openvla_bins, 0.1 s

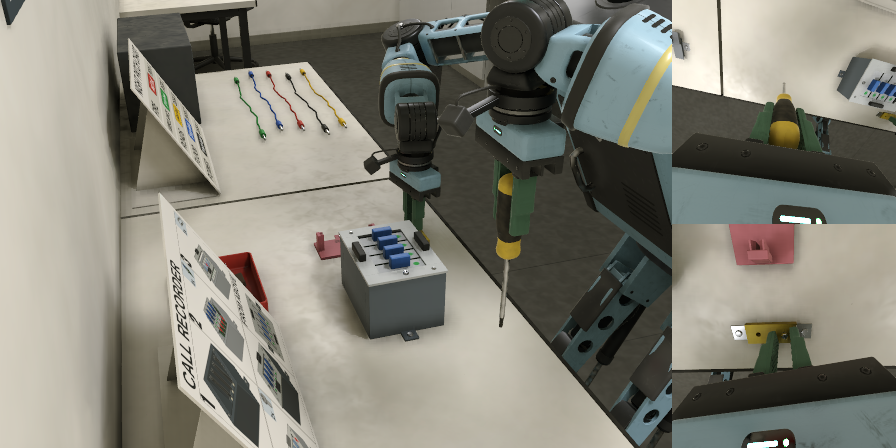R 151 -4 1417, 3 88 48, -44 -41 79, 18. L 197 -9 817, 4 88 48, -26 -45 85, 29. Base. Camera 702, -4 -88 -48

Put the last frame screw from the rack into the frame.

128 128 128 128 128 128 27 128 128 128 128 128 128 0 128 128 128
